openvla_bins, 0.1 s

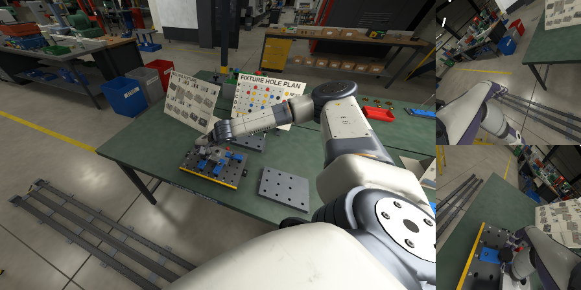R -66 50 695, 0 69 72, -78 -45 43, 27, tips 14 26 124, 23 68 125, 5 67 125, -10 43 56, -22 42 51. L -579 174 219, 0 69 73, 47 64 -61, 96, tips 15 12 123, 21 -106 124, 4 -106 125, -13 -107 122, -28 -104 102. Base. Head -28 47. Camera 1495, 0 -69 -73

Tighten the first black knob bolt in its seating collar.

128 128 128 128 155 157 33 128 127 129 128 128 128 128 128 128 128 128 128 128 128 128 128 128 128 128 128 128 255 128 128 128 128 128 128 128 128 128 128 128 128 128 128 128 128 128 128 128 128
